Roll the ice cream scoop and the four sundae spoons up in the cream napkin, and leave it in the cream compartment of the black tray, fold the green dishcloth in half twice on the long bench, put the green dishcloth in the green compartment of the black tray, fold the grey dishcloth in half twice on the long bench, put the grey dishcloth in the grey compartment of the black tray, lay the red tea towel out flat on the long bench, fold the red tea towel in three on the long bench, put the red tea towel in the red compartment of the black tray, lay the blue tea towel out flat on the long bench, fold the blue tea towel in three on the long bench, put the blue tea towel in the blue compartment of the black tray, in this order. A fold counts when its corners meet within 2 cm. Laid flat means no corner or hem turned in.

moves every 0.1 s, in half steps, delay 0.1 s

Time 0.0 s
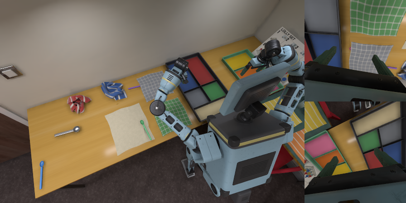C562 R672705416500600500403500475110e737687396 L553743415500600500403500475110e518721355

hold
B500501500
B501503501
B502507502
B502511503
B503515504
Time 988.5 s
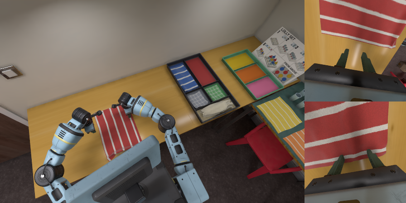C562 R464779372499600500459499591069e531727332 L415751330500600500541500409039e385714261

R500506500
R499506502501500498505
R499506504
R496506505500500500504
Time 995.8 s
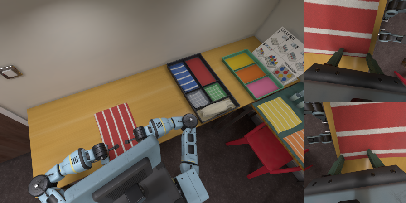C562 R491779315500600500446500584070e566729335 L438780290500600500527500404070e372729249

R498460506500506500492 L497460503499494502492
R496460511501512498500 L496460511500488500500
R492464514501518498492 L493464519500482500492
R493472512500516500492 L495472519500484500492
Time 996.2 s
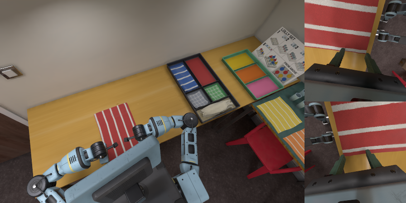C562 R491771316500600500450500587062e565725335 L437772291499600500531500405062e373725249

R496478509500512500500 L497478514500488500492
R498488506500506500492 L498488506500494500492
L499496502500498500494
hold
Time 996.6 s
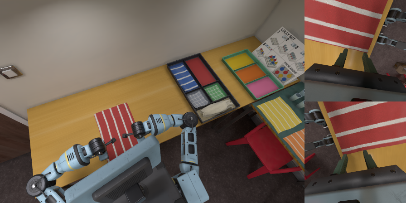C562 R489767318500600500459500591046e564723335 L436767294499600500540500408046e373723250

hold
hold
R499500504 L499500504 B498500500
R497500507500500500503 L497500507 B496500500
R494500510 L496500511 B494500500
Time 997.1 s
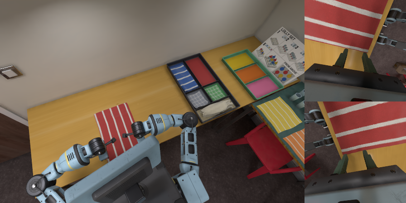C562 R489767318500600500459500591046e564723335 L436767294499600500540500409044e374723250

R492500516 L492500516 B492500500
R490502520500500500495 L490502520 B489500500
R489500524 L489500524 B487500500
R489500524 L489500524 B486500500
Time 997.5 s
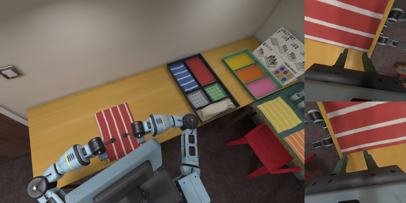C562 R489767319500600500459500591047e564723332 L436768295499600500540500409044e376723248

R489500528 L487500527 B486499500
R488500530 L487500529 B485499500
R487500529 L488500530 B485500500
R486500525 L488500525 B485500500
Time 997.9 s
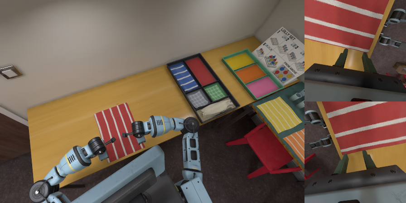C562 R489767319500600500459500591044e565723326 L436767295499600500540500408044e379723243

R486500525 L486500525 B486500500
R491500524e494492500 L489500524e506492507 B487500500
R491500522 L491500522 B489500500
R492500516 L493500519 B491500500
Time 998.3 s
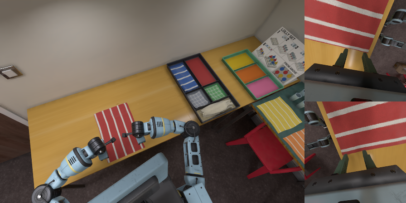C562 R489767318501600500459500591044e565723321 L436767294499600500540500408044e383723239

R493502512 L493500512 B494500500
R496500509 L495502507 B496500500
L499500504
hold
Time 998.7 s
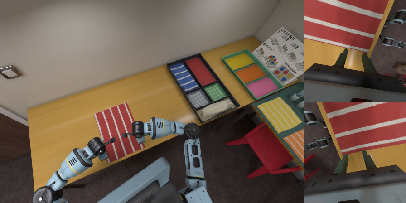C562 R489767319500600500459500591044e565723318 L436767295499600500540500409044e385723237

hold
hold
hold
R500508500 L501508498
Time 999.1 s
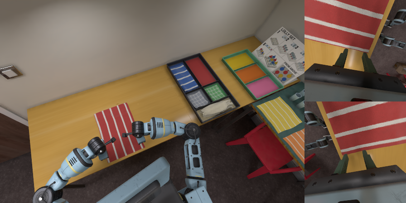C562 R489767319500600500459500591044e565723318 L436767295499600500540500408044e385722237

R501516498 L503516497
R503528499 L503526497
R503534497 L503532499
R503538497 L503536499
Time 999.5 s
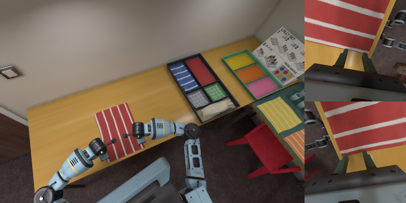C562 R489771318500600500459500591044e566724318 L436771294499600500540500408044e385724237

R503536497 L503534499
R503530497 L503530497
R501522498500502500500 L503522499
R501512498 L503510499
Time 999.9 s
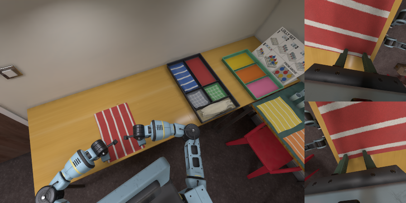C562 R490778318500600500459500591044e567728318 L437778294499600500540500408044e385728237

hold
R500500500
L500500500
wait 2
L500502500
R500502500
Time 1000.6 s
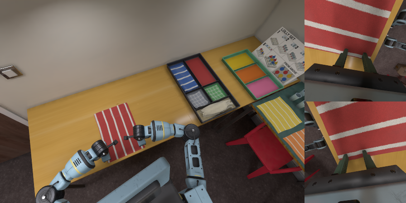C562 R490779318500600500459500591044e567729318 L437779294499600500540500408044e385729237

R500504500 L500504500
R500504500 L500504500
R501504498 L501504498
R502504494 L502504494
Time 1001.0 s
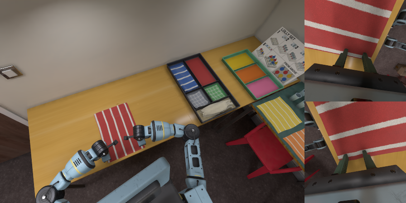C562 R490780318500600500459500591044e567729318 L437780294499600500540500408044e385729237

R506504490 L504504489
R508504484 L507504483
R510504480 L508504479
R508504479 L511504478500498500500
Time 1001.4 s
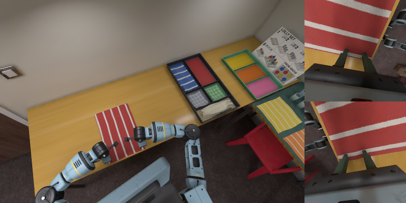C562 R491780315500600500459500591044e568730318 L438780291499600500540500408044e384729236

R508504479 L508504479
R510504480 L508504479
R509504482 L507504481
R508504486 L506504485
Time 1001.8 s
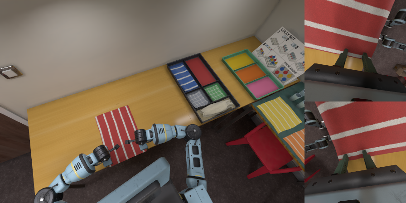C562 R493780311500600500459500591044e569730318 L440780287499600500541501409044e383729235

R504504489 L504504491
hold
L501504498
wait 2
R501494498503500503504 L501494498502500501504
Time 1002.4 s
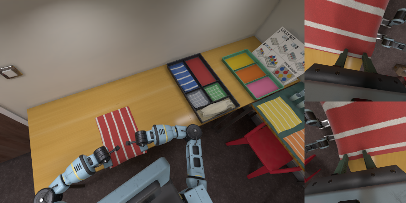C562 R494780309500600500459500591044e570730318 L441780285499600500541500409044e383730235

R501484496507500505509 L500484496506502502509
R505474491512500507500 L502474490513502505500
R509472482517500507500 L507472483519500507500
R513480473521500508500 L511480476522500509500
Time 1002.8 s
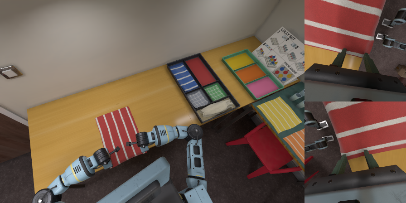C562 R494777308497600505459494591053e572728318 L441777284497600505540506409053e382728233

R516490470524500511500 L515492472524500511500
R513506471525500512500 L515506473524500511500
R508518475526500510500 L511516478525500512500
R503530486524500509500 L505528487524500511500
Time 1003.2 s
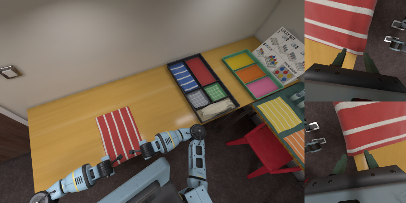C562 R497774302489597523461475588053e575727317 L444775279490597523539525411053e381726232

R499536497522500511504 L500536494522500509504
R496532511524500511500 L496532509524500509500
R490520520526500510500 L491520518525500512500e503512503
R489510522522500509500 L490510520522500511500e503504503
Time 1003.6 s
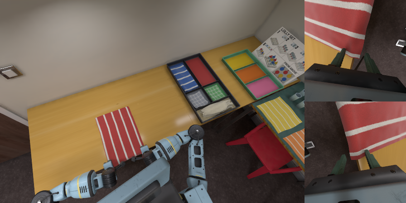C562 R497781302482590540464456582057e574731317 L444781278482590540536544418057e380730231

R492504516516500508496 L492502516517500507496
R496496509 L495496509509500504500
R501490503502500501492 L497490501504500501496
R501484498 L500484500
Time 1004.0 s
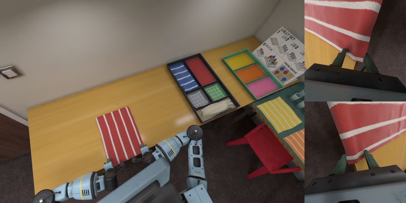C562 R495782305477583550467445576053e574733317 L442782281477583551534556424053e381731232

R500482494500500500496e495480502 L501480498500500500495
R500480496e497482501 L503478499
R503478497e500486500 L501478496
R503480499 L501482498
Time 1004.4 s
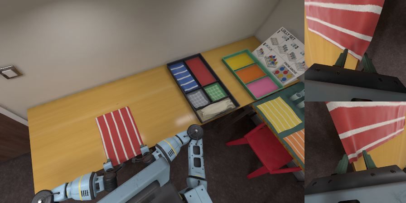C562 R495778304477583551467444576044e573729318 L443778281477583551534556424044e381729232

R501486498 L499490497
hold
R500500500500500500503 L500498500500500500503
hold
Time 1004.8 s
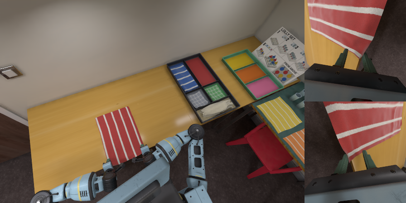C562 R496775304477583551467444576044e573728318 L442775280477583551533556424044e381727232

R500500500500500500496
L500502500500500500495
hold
hold
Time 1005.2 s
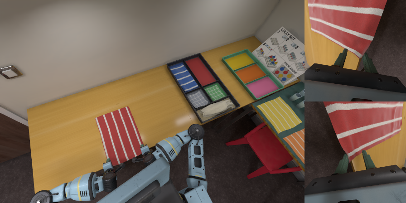C562 R496775304477583551467444576042e573728318 L443775280477583551533556424047e381727232

hold
R502500501501500498494 L500500500500500500494
R502502501 L501500498
R500502500500500500494 L501502498498500499494
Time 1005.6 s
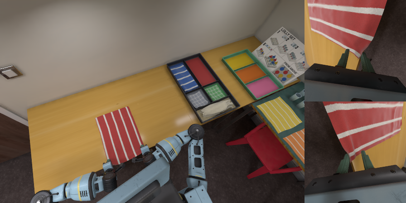C562 R496775304477583551466444576036e573728318 L443775280477583551533556424036e381728232

R500502500 L502502501
R502502501500500500494 L502502501500500500494
R503502499 L503504499
R504504495500500500494 L501504496500500500494
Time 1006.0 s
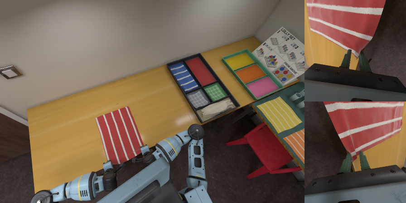C562 R496775304477583551466444576024e573728318 L443776280477583551534556424024e381728232

R502504494 L500504496
R501504496500500500494 L500504496500500500494
R501506496 L501504496
R503506497500500500496 L504504495500500500496
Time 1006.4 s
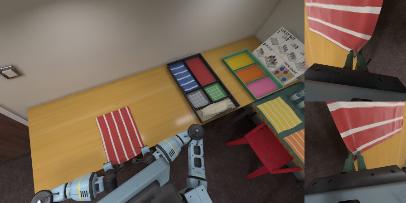C562 R497776303477583551466444576012e573728318 L443777279477583551534556424012e381728232

R503504497 L504504495
R501502496500500500497 L502504494500500500497
R500502494 L502504494
R500502496500500500497
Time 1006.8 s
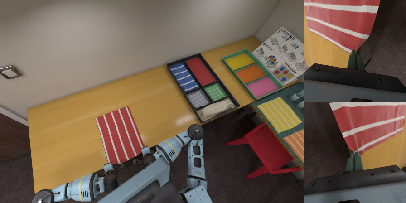C562 R497777302477583551466444576002e573729318 L444778278478583551534556424002e381729232

hold
L500500500500500500497
hold
hold
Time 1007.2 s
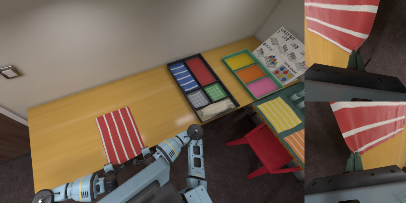C562 R497777302477583551466444576002e573729318 L444778278478583551534556424002e381729232

R500494500498500499500 L499492502496498499500
R499486502494500498500 L499484504493498497500
R498478506489500496500 L498478506491500496500e496476494
R497474507486500492500 L495474507487500495500
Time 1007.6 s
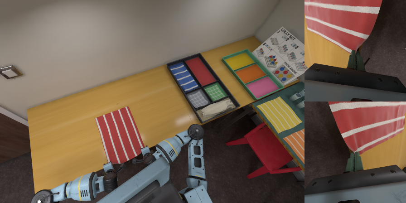C562 R497776302478585548466447577002e573728318 L444776278478585548535552422002e381728232

R496472509484500492500 L493472508484500492500
R496474509483500493500 L492474510484500492500
R495472513481500493500 L492474514481500493500
R494474515480500490500 L493476517479500492500
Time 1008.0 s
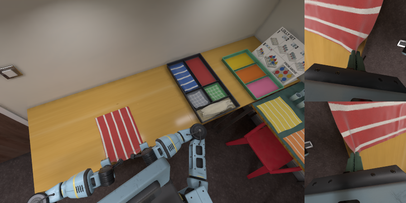C562 R496769304483591538463459583002e575724317 L442770280483591538537541417002e380723230

R492476516480500490500 L493476517480500490500
R492478516479500492500 L494474515480500490500
R492476516479500492500 L494474515479500492500
R493478517481500493500 L493476517481500493500
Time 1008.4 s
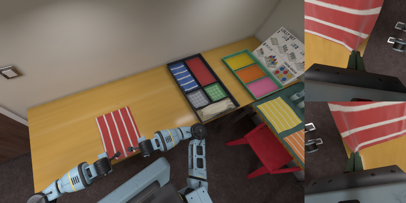C562 R494764308489597523461475588002e574721317 L441764284490597523540525412002e381721231

R494482515486500492500 L494482515486500492500
R496488509490500494500 L496488509490500494500
R499492504 L499494504494500498500
R500498500498500499500 L499498502
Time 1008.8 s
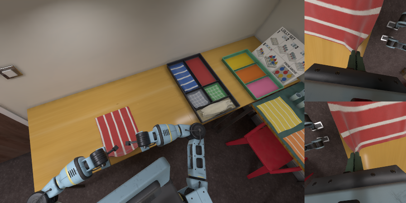C562 R493761310494599513460486590002e571720317 L440761286494599513541514410002e382719233

R500500500
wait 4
R499500502
hold
hold
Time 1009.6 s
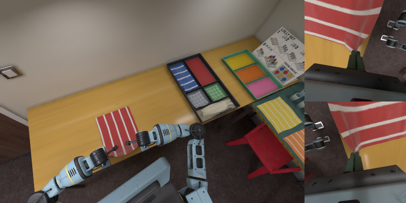C562 R493760310494599513460486590002e571720317 L440761287494599513541514410002e382719233

hold
B504500500
B516500500
B533500500
L497504507 B546499500
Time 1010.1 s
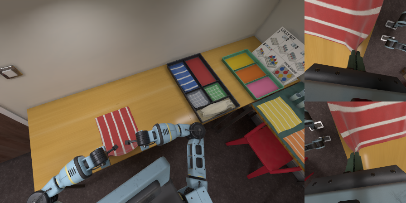C562 R493760312494599514460485590002e570720320 L439760288494599514540515410002e381719236

R497506507 B552499500
L499500502498500499500 B549500500
B540500500
B525500500
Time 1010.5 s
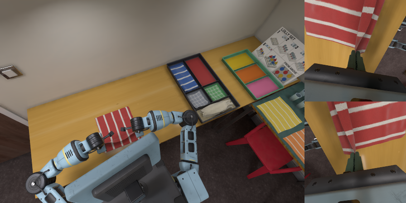C562 R484761333494599513460486590002e562720339 L430761309494599512541514410002e373719255

hold
hold
hold
hold
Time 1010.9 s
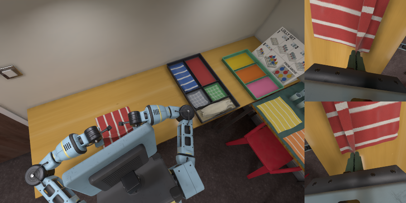C562 R481761338494599513460486590002e559720345 L428760314494599513541514410002e370719261

hold
hold
hold
hold
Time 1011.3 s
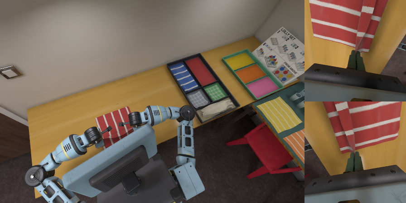C562 R481761338494599513460486590002e559720344 L428760314494599513541514410002e371719260

hold
R499504504494500498500 L499504504494500498500
R497508507489500496500 L497508507489500496500
R495512513481500493500 L495514513482500491500
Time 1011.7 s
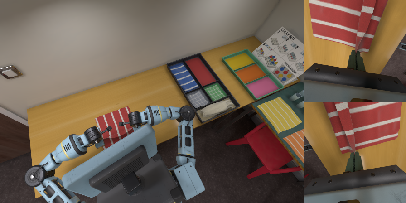C562 R481761338495599512459487591002e559720345 L428761314495599511541512409002e371719261

R494516515478500489500 L492516516478500489500
R493518517476500489500 L492518516476500491500
R491518518476500489500 L493516517476500491500
R491518518476500491500 L493516517476500489500
